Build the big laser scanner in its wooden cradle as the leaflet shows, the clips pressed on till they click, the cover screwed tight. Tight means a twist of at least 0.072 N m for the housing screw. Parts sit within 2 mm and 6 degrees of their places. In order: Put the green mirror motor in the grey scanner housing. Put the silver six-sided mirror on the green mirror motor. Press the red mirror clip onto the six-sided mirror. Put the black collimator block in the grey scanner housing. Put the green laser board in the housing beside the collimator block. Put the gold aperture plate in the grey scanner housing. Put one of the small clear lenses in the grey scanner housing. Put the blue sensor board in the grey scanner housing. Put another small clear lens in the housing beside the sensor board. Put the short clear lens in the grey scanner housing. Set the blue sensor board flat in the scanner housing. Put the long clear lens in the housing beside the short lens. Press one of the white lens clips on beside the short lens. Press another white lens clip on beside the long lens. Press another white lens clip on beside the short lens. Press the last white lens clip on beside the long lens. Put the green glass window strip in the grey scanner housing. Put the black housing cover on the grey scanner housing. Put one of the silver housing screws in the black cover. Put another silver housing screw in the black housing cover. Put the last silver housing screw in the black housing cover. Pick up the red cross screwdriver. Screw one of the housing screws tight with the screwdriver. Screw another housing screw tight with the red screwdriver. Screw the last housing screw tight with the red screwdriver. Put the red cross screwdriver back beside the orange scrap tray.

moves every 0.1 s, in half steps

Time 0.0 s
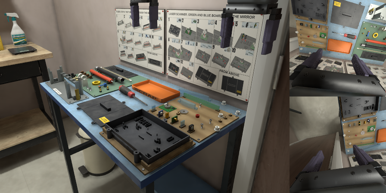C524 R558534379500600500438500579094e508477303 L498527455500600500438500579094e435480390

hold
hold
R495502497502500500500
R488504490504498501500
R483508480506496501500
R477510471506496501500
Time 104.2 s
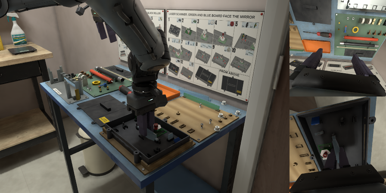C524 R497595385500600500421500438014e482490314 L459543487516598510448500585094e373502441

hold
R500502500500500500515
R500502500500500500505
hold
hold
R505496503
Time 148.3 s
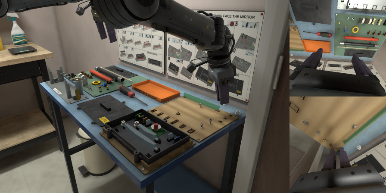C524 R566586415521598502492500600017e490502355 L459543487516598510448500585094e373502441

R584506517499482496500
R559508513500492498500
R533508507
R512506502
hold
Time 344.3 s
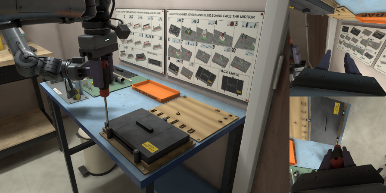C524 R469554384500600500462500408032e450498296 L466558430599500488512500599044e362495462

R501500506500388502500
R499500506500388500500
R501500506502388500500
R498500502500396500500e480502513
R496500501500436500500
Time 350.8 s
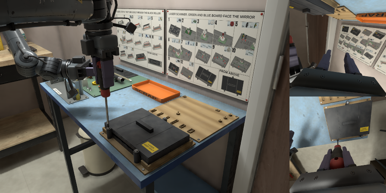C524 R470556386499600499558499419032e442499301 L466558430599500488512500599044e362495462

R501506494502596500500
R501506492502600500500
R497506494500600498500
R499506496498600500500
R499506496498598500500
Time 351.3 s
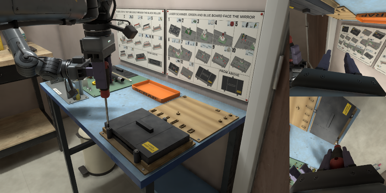C524 R470556385499600500471500404032e447498297 L466558430599500488512500599044e362494461

R493506497498600498500
R495506493500600500500
R495506495500600500500
R493506497498602500500e531502501
R495506497498600502500
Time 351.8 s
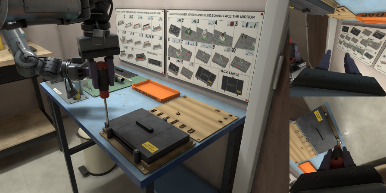C524 R469556384500600500406500467032e455498295 L466558430599500488512500599044e362495461

R495506497498600502500
R492504499498600500500
R494504499498598502500
R494504501498592502500e524504512
R492504501498560500500
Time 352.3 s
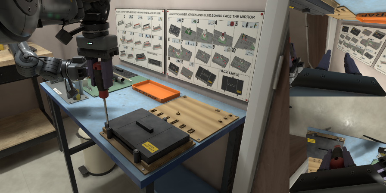C524 R468556384500600500417500555032e464498297 L466558430599500488512500599044e362495462

hold
hold
hold
R496504499500526502500
R496504499500552502500
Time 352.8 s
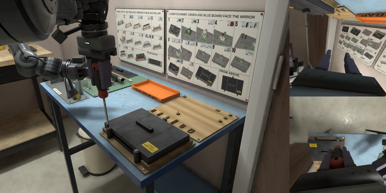C524 R467556384501600500427500568032e466499298 L466558430599500488512500599044e362495462

R494504503498560502500
R494504503498560502500
R498504500501560504500
R496504501500560502500
R496504501500560502500
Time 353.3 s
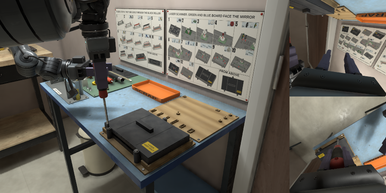C524 R467556385500600500475500597032e470499301 L466558430599500488512500599044e362495462

R496504501500560502500
R496504501500560502500
R497504505498560502500e509504517
R497504505498560502500
R498504502500560502500e506504515
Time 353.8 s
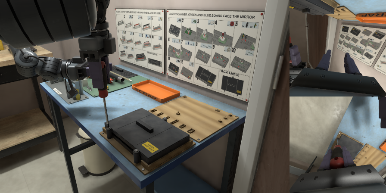C524 R468556386500600499530501595032e474500304 L467558430599500488512500599044e362495462

R496504501502560500500
R498504502500562502500e492502503
R498504502500562502500
R498504500502558502500e488502500
R498504500502546502500e481504495
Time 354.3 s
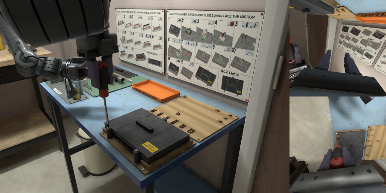C524 R468556386500600500575500566032e476500306 L466558430599500488512500599044e362495462

R498500500500498500500e500500500
hold
hold
hold
hold
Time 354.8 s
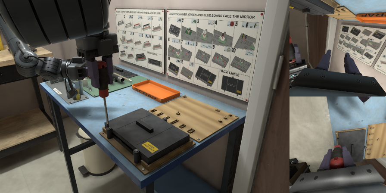C524 R468556386500600500575500566032e476500306 L466558430599500488512500599044e362495462

R500500500500520500500e491502495
R500500502500538500500
R504500501500544502500
R504500501500548502500e496500503
R502500500500550500500e496500499
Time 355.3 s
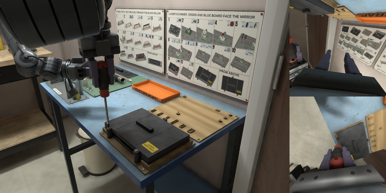C524 R468556386499600500592501540032e475500306 L466558430599500488512500599044e362495462

R498500500500548498500
R498500500500548498500e504500501
R504500499500546502500
R504500499500530502500e491502497
hold
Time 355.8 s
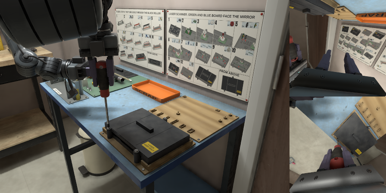C524 R469556386500600500600500504032e475500306 L466558430599500488512500599044e362495462

R500500500
hold
L500500502
R498498500500496500500 L507500509
R498498500500488500500 L515500518
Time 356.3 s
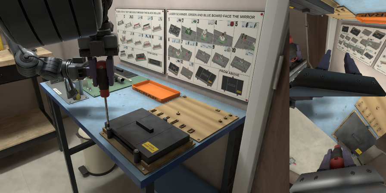C524 R469556386500600500600500504032e475500306 L467558431599500488512500599044e362495462

R498494502498488500500 L518500522
R498492500500492500500 L515500520
R502492500500496502500 L510500513
R502492502500496502500
R508482525500478500500
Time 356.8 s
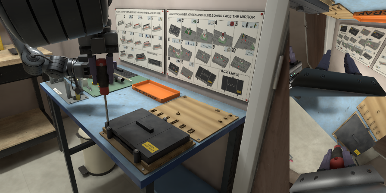C524 R469554387499600500599501512032e476499306 L470558435599500488512500599044e364494463

R516474552500456500500
R523480571502440500500
R525492579502432500500
R525498583500428500500
R530498586500428500500
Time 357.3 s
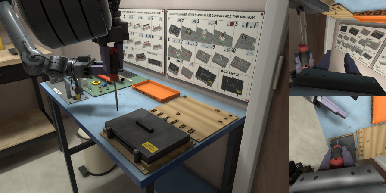C524 R475550405499600499578501563032e474503322 L470558435599500488512500599044e364494463

R529498584502428500500
R527500583502428500500 L502500500
R529506582502428502500 L510500498
R525512579502432502500 L522500499
R518514562502448502500 L540500496
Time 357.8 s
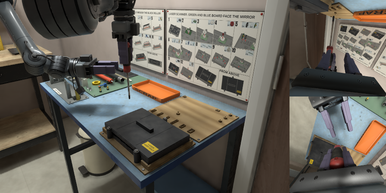C524 R482552428498600500521501598032e466503342 L472558435599500488512500599044e365495463

R512512541502466502500 L551500492
R509508517502482502500 L555500491
L552500494
L540500496
R500500500 L528500496
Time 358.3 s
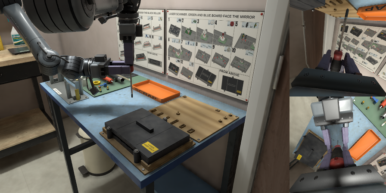C524 R484553433497600501505500600032e463503348 L486558433599500488512500599044e374497460

L514500498
hold
hold
L498500500500502502466
hold
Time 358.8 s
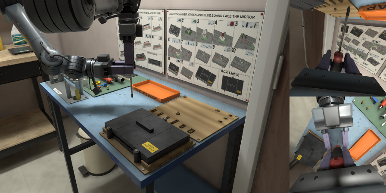C524 R484553433497600500505500600032e463503348 L488558433599500488512500599044e375497460

hold
L500502498
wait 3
R500498502500500500517
hold
hold
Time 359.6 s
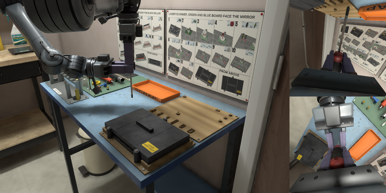C524 R484554433497600500505500600032e463503348 L488558433599501488512500599027e375497460

hold
hold
hold
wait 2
R500494500
R500480500
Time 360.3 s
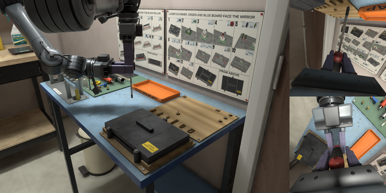C524 R484553434497600500505500600049e463503348 L487558433599501487513500599027e375497460

R500458500
R500434500
R503422493
R508422485
R516442461500502498500 L500502502496498503500
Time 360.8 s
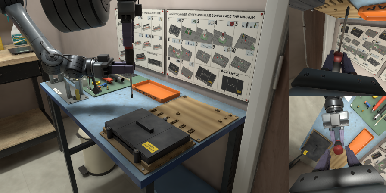C524 R484536432497600501505499600049e471502347 L487558433599501487513500599027e375497460

R528476435500504498500 L499504508491494509500
R535502415498504500500 L498506514483490519500
R539508411498504500500 L500510524474484526500e483488523
R539508411500504498500 L501514532467478534500e482486525
R539508411500504498500 L499516533463476538500e479484523
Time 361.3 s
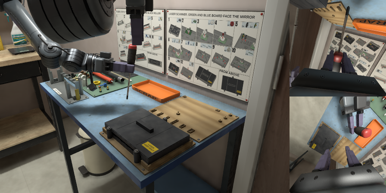C524 R494533411499600501509499600049e473503328 L488561438598519498498520598027e371495464

R535506415498504498500 L495516533462474538500e481484523
R534506420498504498500 L495516533462474538500
R530506435 L497518533463472538500
R521504454500502500500 L497520531465470536500
R510502476 L494522529466464532500
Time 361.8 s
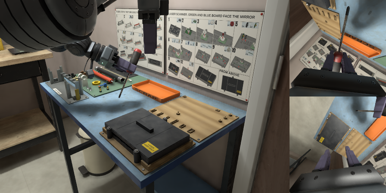C524 R502535391499600501511499599049e470502313 L486566447584554509462546580027e368492469

R505500491498502498500 L494524527470458529500
R502500498 L496524523472456527500
L496526523476452526500e520516475
L492528524477450524500
L493528519479450523500
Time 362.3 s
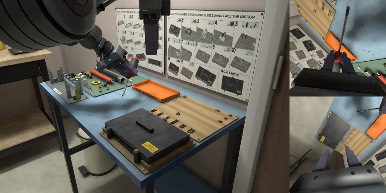C524 R503535390500600500512500599049e470502312 L485573454560576524423548541027e371496462

L491530518477452524500
R500500500 L493528517477452524500
L493526519477452524500
L493526517475452524500
L490526514475452524500
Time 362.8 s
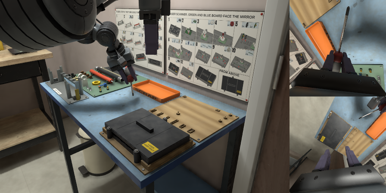C524 R503535390500600500512500599049e470502312 L482581459529592525406532491027e380502447

L492526513475452524500
L494524513473452524500
L494524513473452524500
L493532507479462520500
L494546503486476512500
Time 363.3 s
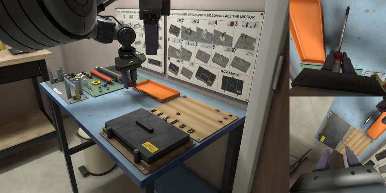C524 R503535390500600500512500599049e470502312 L480589462500600508415504447027e398502436

L496550503493488507500
L500540502
L502524502
L498510500500500500500
L500500500
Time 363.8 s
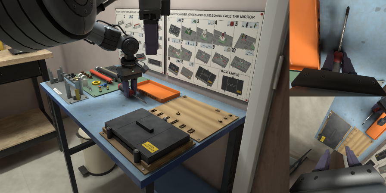C524 R503535390500600500512500599049e470502312 L480598462496600505418499442027e406500436

hold
hold
L500502500
L502504502
L502506502
L502508500
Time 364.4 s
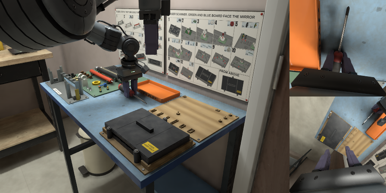C524 R503535390500600500512500599049e470502312 L480599462496600505418499442027e407500436

L500508500
hold
L500500500
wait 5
L500500500500500500517
hold
hold
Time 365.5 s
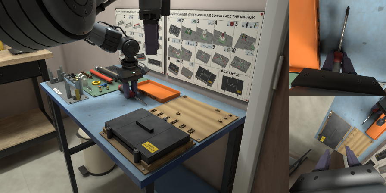C524 R503535390500600500512500599049e470502312 L480600462496600505418499442029e407499436

hold
hold
hold
hold
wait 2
L500490500
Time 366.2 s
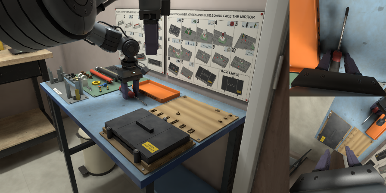C524 R503535390500600500512500599049e470502312 L480600462496600505418499442044e407499436

L500476500
L498456500
L500434500
L500420500
L500416502500498500500
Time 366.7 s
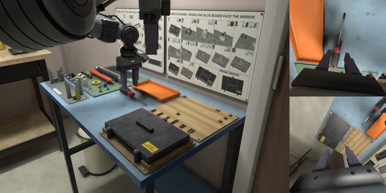C524 R503535390500600500512500599049e470502312 L480586462496600505418500442044e400502434

L500416502
L500418500500500500500
L500430500
L498452500
L500474500
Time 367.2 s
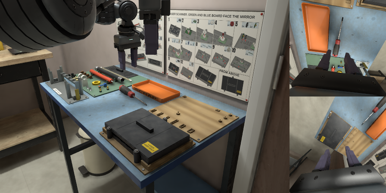C524 R503535390500600500512500599049e470502312 L480566462497600505419500442044e395503434

L500490500
hold
hold
hold
hold
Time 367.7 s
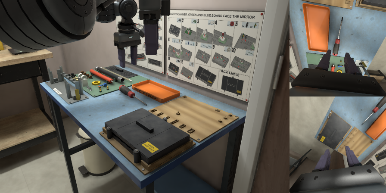C524 R503535390500600500512500599049e470502312 L480565462497600505419500442044e395503434

hold
hold
hold
hold
hold
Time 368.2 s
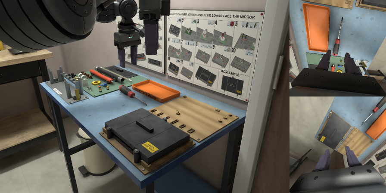C524 R503535390500600500512500599049e470502312 L480565462497600505419500442044e395503434

done
